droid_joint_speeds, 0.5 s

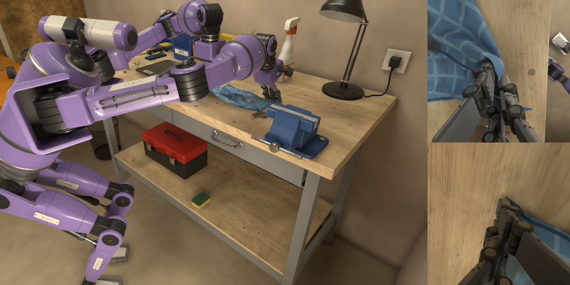R joints 137 32 -81 50 -82 71 94, 814 127 916, 29 28 -91, -65 -64 -41, 0. L joints 135 73 -68 106 109 -104 26, 564 127 977, 0 1 -100, -65 -76 0, 1. Torso joints 235. Camera 516 -917 1397, 5 83 -55, 100 -6 0

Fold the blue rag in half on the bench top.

[0.00, 0.00, 0.00, 0.00, 0.00, 0.00, 0.00, 1.00, -0.06, -0.01, -0.01, 0.19, -0.02, 0.10, 0.17, 0.96, 0.000]
